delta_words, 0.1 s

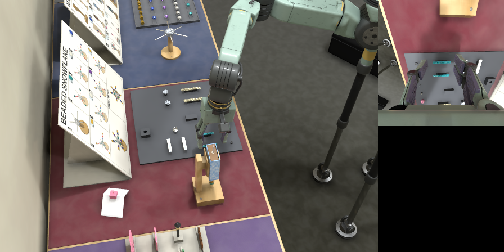R 62 1053 872, -10 100 -2, -98 -10 -17, 60. Base. Camera 1110, 0 75 66, 100 0 0

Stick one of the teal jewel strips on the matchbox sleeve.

R left 6 down 7 away 4 tipaway 1 tipright 5
